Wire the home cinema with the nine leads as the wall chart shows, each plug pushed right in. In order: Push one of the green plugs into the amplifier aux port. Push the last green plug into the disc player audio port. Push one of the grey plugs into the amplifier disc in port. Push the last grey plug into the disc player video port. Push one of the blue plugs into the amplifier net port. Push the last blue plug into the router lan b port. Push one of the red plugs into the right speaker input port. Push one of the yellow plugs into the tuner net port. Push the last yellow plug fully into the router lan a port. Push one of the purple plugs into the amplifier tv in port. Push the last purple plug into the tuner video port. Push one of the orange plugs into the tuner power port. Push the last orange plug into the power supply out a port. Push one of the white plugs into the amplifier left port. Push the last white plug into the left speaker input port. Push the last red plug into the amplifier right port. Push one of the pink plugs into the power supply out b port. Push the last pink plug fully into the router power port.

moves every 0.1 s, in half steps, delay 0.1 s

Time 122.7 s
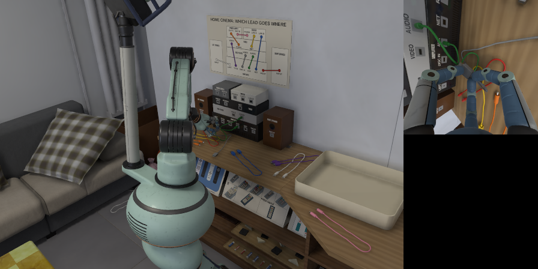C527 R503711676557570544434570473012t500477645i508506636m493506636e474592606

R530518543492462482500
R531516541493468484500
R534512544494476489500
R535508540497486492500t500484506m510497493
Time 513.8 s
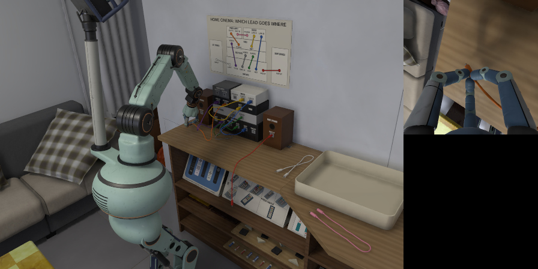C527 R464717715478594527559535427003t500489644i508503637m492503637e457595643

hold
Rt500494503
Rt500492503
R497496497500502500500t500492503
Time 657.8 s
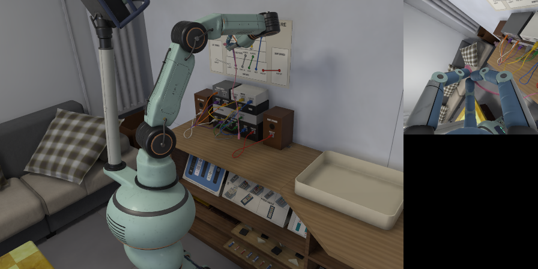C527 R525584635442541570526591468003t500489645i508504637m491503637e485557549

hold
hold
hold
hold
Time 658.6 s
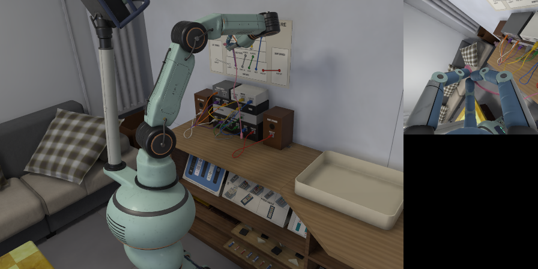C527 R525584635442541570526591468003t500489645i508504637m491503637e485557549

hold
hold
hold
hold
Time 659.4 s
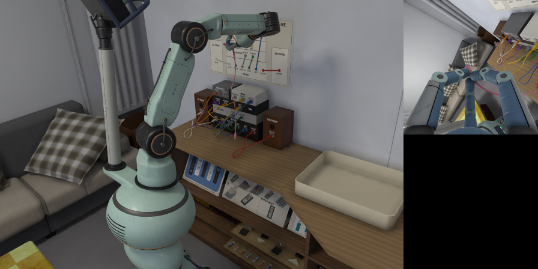C527 R525584635442541570526591468003t500489645i508504637m491503637e485557549

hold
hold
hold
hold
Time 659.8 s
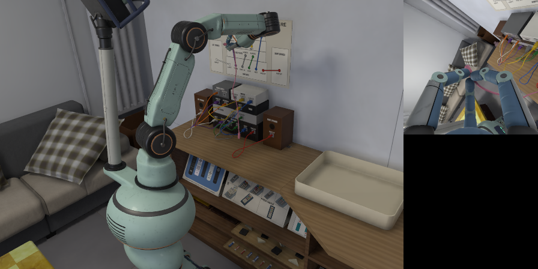C527 R525584635442541570526591468003t500489645i508504637m491503637e485557549

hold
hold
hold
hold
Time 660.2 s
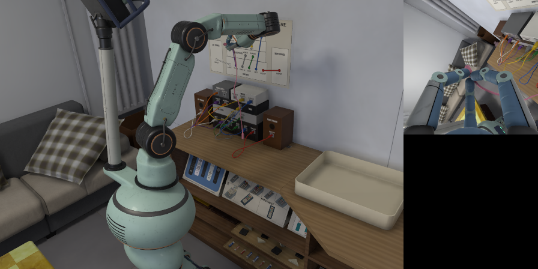C527 R525584635442541570526591468003t500489645i508504637m491503637e485557549

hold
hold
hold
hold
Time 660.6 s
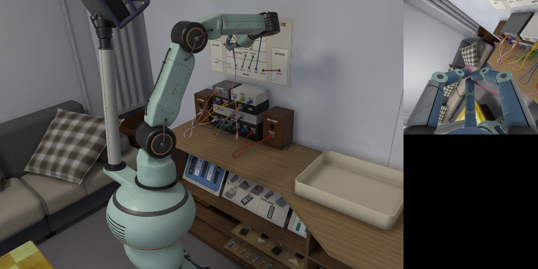C527 R525584635442541570526591468003t500489645i508504637m491503637e485557549

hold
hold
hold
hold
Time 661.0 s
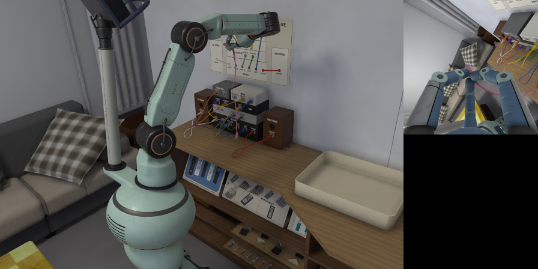C527 R525584635442541570526591468003t500489645i508504637m491503637e485557549

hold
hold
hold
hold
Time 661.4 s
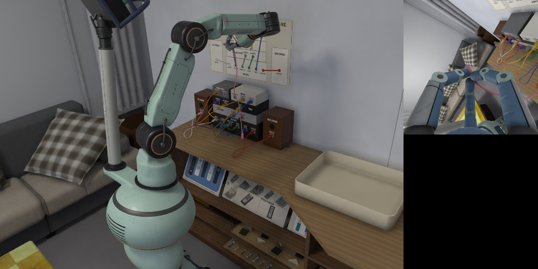C527 R525584635442541570526591468003t500489645i508504637m491503637e485557549

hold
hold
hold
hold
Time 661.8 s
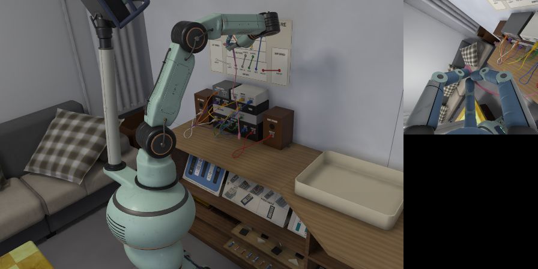C527 R525584635442541570526591468003t500489645i508504637m491503637e485557549

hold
R487502499497500501500
R474504500496502505500
R457506504493504506500
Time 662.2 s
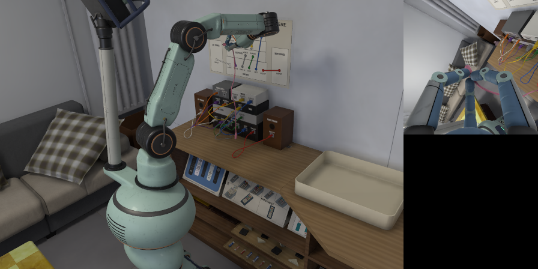C527 R523585635441541570525591467003t500489645i508504637m491503637e485556548

R445512508491504507500
R436522515487504510500
R434532525485504511500
R439540538483506510500
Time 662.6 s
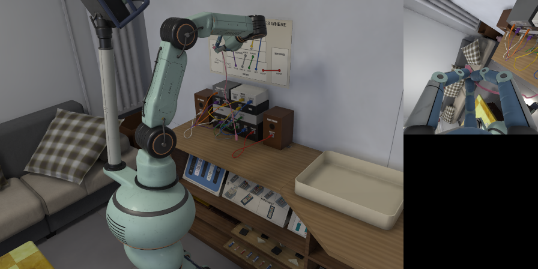C527 R509590639441543568516589458003t500489645i508504637m491503637e475552546

R447548545481508510500
R459558548479512509500
R472562547478516506500
R481564546476522505500
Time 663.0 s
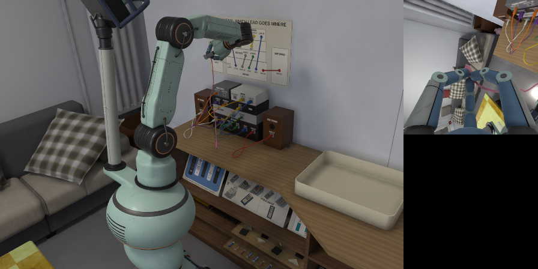C527 R500600648443548566507584446003t500489645i508504637m491503637e473552548

R484568545476528505500
R482568544475534503500
R477564547477536499500
R470560546479538498500
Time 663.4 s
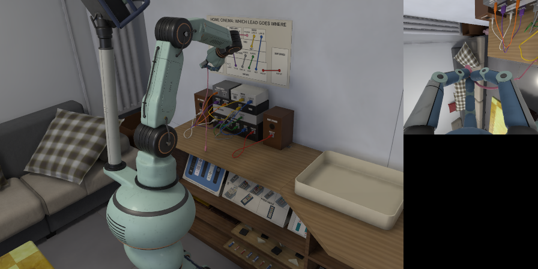C527 R496617659457560568489571430003t500489645i507504637m491503637e471553552

R465560548482542497500
R466560547486546497500
R468562547489546495500
R470566546493548497500
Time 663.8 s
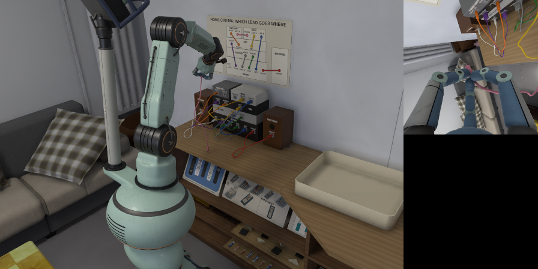C527 R490629668477567570470564429003t500489645i507504637m491503637e468552553

R475568546498550495500
R482570544506546485500
R492570540510538476500
R506572533513536473500
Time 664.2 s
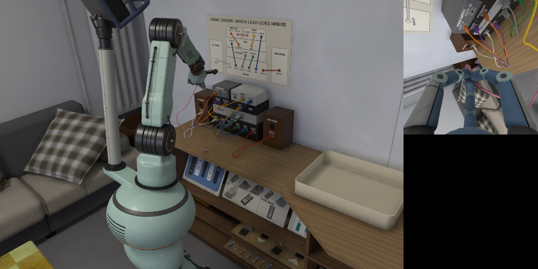C527 R486644678507568573453567443003t500489645i507504637m491503637e465554560

R518570529516538472500
R527566528524540479500
R534564527527542487500
R541556532529536492500
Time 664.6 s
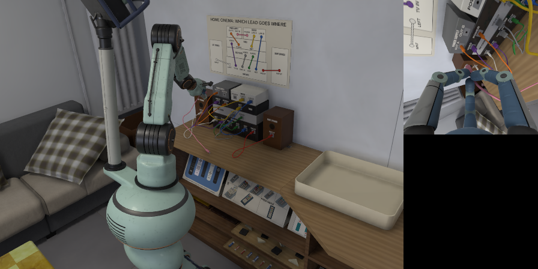C527 R491658685538554575451581466002t500490645i507504637m491503637e463561574

R547552534529530492500
R547540534524524495500
R545532533519518495500
R539522531514512497500
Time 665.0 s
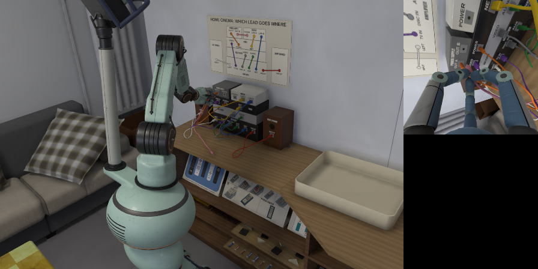C527 R501668692555539574450586492002t500490645i508504637m491503637e463574590

R532516528510506497500
R524508521505504498500
R518506514503504499500
R510502508503502499500
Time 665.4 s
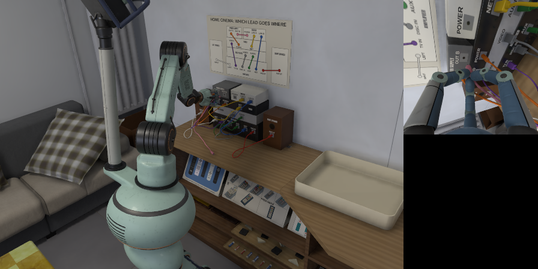C527 R507671698559533573452588500002t500490645i507504637m491503637e466582597

hold
hold
hold
R504500502503498499500
R509500504503498497500
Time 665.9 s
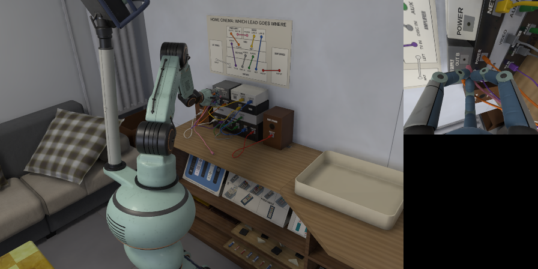C527 R508671698560532573452588501002t500490645i507504637m491503637e466583597

R511498505504498495500
R511498505504498495500
R507498503503498497500
R506498502503498499500
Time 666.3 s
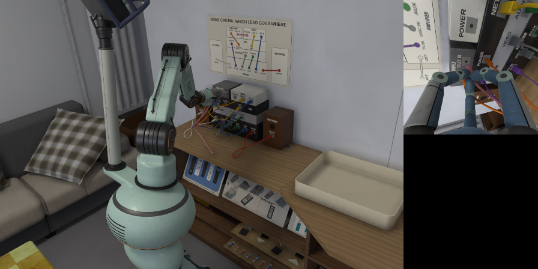C527 R510670699559528575455589503002t500491644i507504637m491503637e467585598

hold
R503500499
hold
R500500500t500493503
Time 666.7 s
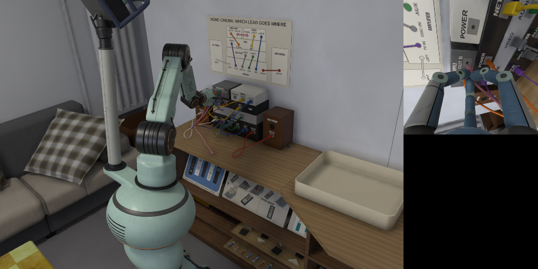C527 R511670699559527576455589503001t500491644i507504637m491503637e468585598

R499500502501500498500t500489503
R500502500503500497500t500487503
R502502501504502495500t500494500
R502502501504502495500t500503499
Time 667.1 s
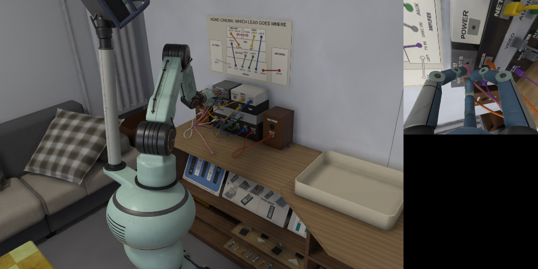C527 R511670699559526576456590504007t500481647i507502636m492502636e468585599

R502502501504502495500t500506499i489499494
R502502501504500495500
R502500501503500497500
R504500502
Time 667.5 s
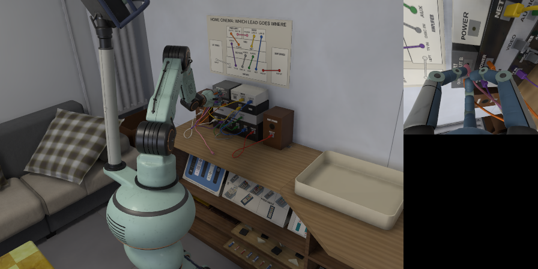C527 R512670700561521576459591507005t500484646i507502636m492502636e468587600

R505500504
R507502505
R506500507
R504498506
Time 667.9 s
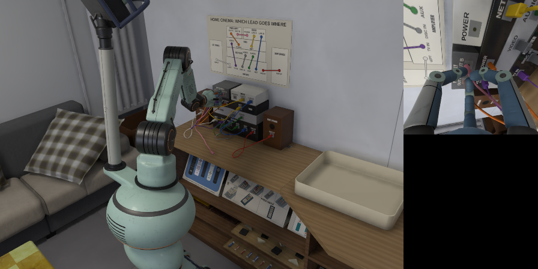C527 R513671700561521576459591508005t500485646i507502636m492502636e468588600

R506498507
hold
Rt500501500
Rt500503499
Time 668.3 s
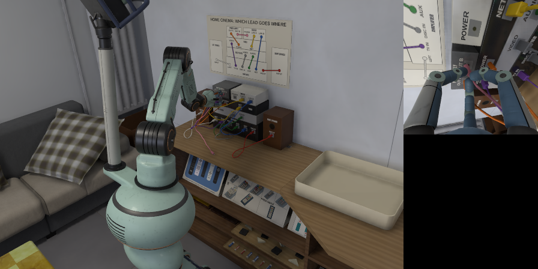C527 R513671701561521576459591508005t500485646i507503636m491502636e468589601

Rt500506498
Rt500509495
R504498502t500509494
R500498500
R497500497
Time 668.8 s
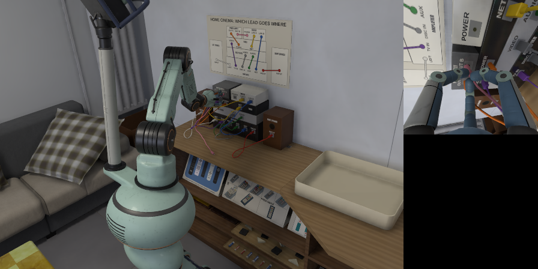C527 R513671700561521576460591508003t500488644i507504636m491503636e468588601

R495500496
R495500496t500495503
R495500496t500492505
R497500497t500491505
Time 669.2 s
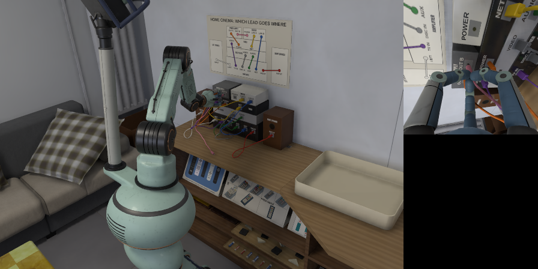C527 R512671700561521576460591508001t500490643i507503636m491503636e468588600

Rt500496501
Rt500502498
Rt500504497m511498493
hold
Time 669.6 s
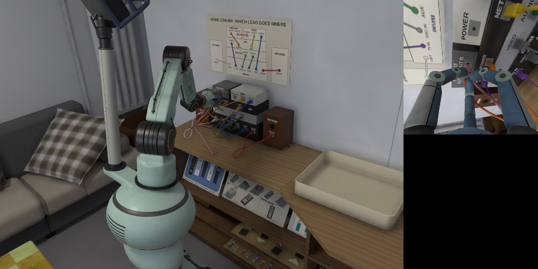C527 R511671699561521576459591508004t500486644i507503636m491502636e468588600

R500500500497498503500
R502500501493496506500
R502500501493494508500
R500500500493494508500
